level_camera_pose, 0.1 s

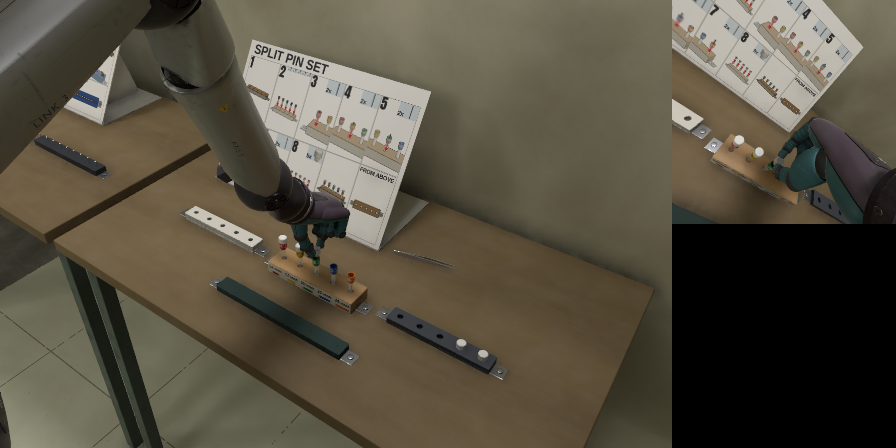R -32 639 771, 4 100 5, 59 -6 81, 3, tips 15 34 124, 16 59 125, 7 45 63, -10 43 56, -22 42 51. Base. Camera 725, 0 61 79, 100 0 0
R492660443504600505559494581003t500500500i500500500m500500500r500500500l500500500 B500500500

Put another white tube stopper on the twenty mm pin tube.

R492661443504600505559494581000t501514495i502486495
